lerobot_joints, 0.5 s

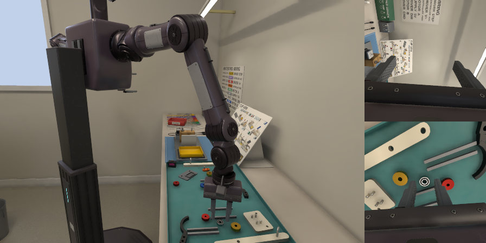R joints 52 99 -131 79 -11 17 49, 72 -650 898, 0 1 -100, -53 85 0, 34. L joints 27 104 -81 119 47 34 -13, 429 303 1241, 71 -71 0, 0 0 100, 110. Torso joints 930. Base. Camera -413 -919 1349, 72 65 -26, 67 -74 2
{"right_j1.pos": 51.8, "right_j2.pos": 99.4, "right_j3.pos": -131.4, "right_j4.pos": 79.2, "right_j5.pos": -10.9, "right_j6.pos": 16.7, "right_j7.pos": 48.8, "right_grip.pos": 31, "left_j1.pos": 26.5, "left_j2.pos": 104.4, "left_j3.pos": -81.1, "left_j4.pos": 119.2, "left_j5.pos": 46.7, "left_j6.pos": 33.9, "left_j7.pos": -13.0, "left_grip.pos": 100, "t1.pos": 930.3, "forward.pos": 0.0, "left.pos": 0.0, "turn_left.pos": 0.0}

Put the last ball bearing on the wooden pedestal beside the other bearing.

{"right_j1.pos": 51.7, "right_j2.pos": 97.6, "right_j3.pos": -132.9, "right_j4.pos": 78.2, "right_j5.pos": -9.2, "right_j6.pos": 16.7, "right_j7.pos": 50.3, "right_grip.pos": 31, "left_j1.pos": 26.6, "left_j2.pos": 104.4, "left_j3.pos": -81.0, "left_j4.pos": 119.2, "left_j5.pos": 46.7, "left_j6.pos": 33.8, "left_j7.pos": -13.0, "left_grip.pos": 100, "t1.pos": 930.2, "forward.pos": 0.1, "left.pos": 0.1, "turn_left.pos": 0.0}
